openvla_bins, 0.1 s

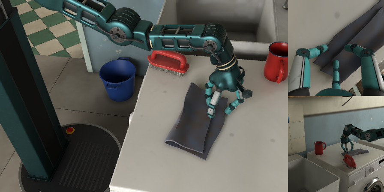R 227 38 1053, -13 80 59, -99 -14 -2, 53, tips 0 -35 153, 30 17 152, -30 18 152. Camera 807, -7 -71 -70

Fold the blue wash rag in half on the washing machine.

127 127 129 128 127 129 55 128 130 128 126 127 128 130 127 128
